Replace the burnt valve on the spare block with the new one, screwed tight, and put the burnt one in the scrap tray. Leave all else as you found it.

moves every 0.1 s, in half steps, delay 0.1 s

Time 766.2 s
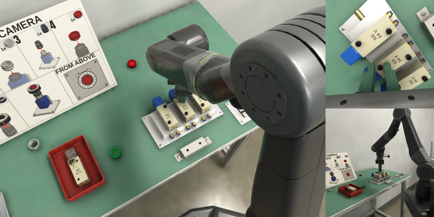C562 R514674355500600500504500400016e534552289

R501500498500384500500
R501500498500384500500
R501498498500384500500
R502498496500384500500
R504498497500384500500
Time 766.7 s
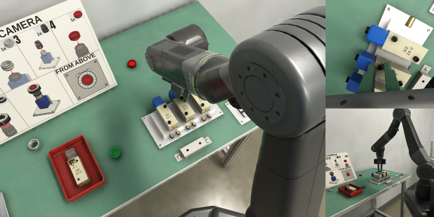C562 R514674355500600500592500460016e534552289

R503500499500384500500
R503500499500384500500
R501498498500384500500
R502498496500384500500
R502500496500384500500
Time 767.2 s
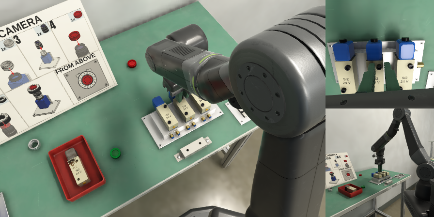C562 R514674354500600500577500564016e534553290

R501500498500384500500
R500498500500384500500
R501498498500384500500
R503498499500384500500
R503498499500384500500
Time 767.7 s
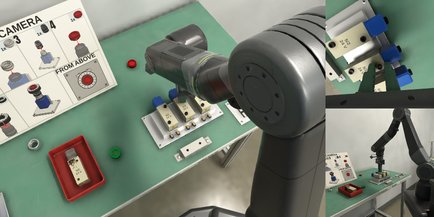C562 R514674354501600500476501597016e534553290

R501500498500392500484
R501500498500436500500
hold
R501498498
hold
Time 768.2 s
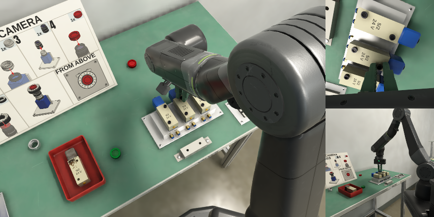C562 R514674354501600500418501557009e533553290

hold
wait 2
R502498496499524502500
R502498496499550502500
R502498496500574500500
R502498496500590500500
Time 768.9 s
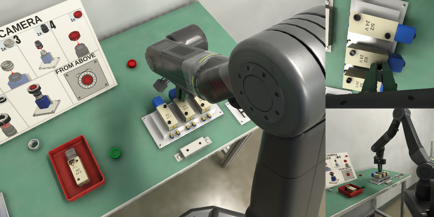C562 R514674354500600500430500571009e534553290

R502498496500598500500
R500496496500600500500
R500496496500600500500
R500496496500600500500
R502496496500600500500
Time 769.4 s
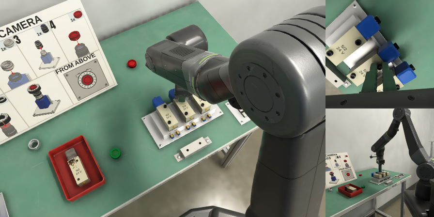C562 R514674354500600500514500599009e534552289

R501496498500598500500
R501496498500584500500
R501496498500570500500
R501496498500564500500
R502496496500564500500
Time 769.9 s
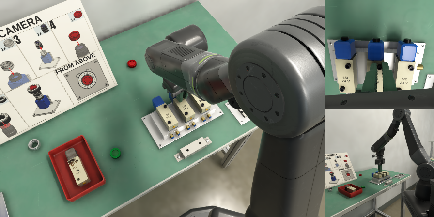C562 R514674354500600500583500555008e533553289

R502496496500564500500
R502496496500562500500
R502494496500562500500
R502494496500564500500
R502494496500564500500
